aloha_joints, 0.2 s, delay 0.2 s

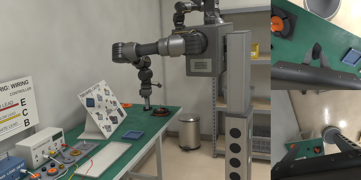R joints 154 52 -140 111 -84 34 -146, 424 -448 443, 0 0 -100, -99 -16 0, 110. L joints 87 17 -113 113 -69 -11 21, 419 125 109, 0 0 -100, -28 96 0, 24. Torso joints 823. Base. Camera -437 1592 631, 52 -82 -23, -85 -52 -8
[1.526, 0.292, -1.966, 1.977, -1.209, -0.193, 0.375, 0.22, 2.683, 0.915, -2.445, 1.932, -1.470, 0.587, -2.544, 1.00, 0.823, 0.000, 0.000, 0.000]

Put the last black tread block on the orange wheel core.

[1.502, 0.026, -1.911, 1.709, -1.236, -0.114, 0.708, 0.00, 2.683, 0.917, -2.445, 1.932, -1.470, 0.586, -2.544, 1.00, 0.824, 0.000, 0.000, 0.000]
